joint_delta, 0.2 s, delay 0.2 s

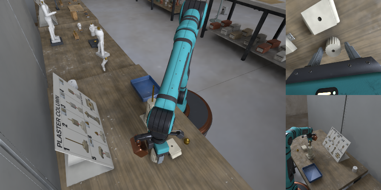R joints -24 4 112 0 64 53, 609 245 46, 0 0 -100, 48 88 0, 70. Camera 913 439 717, -54 -50 -68, -69 72 2

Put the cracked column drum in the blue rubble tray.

R501488477501533506500
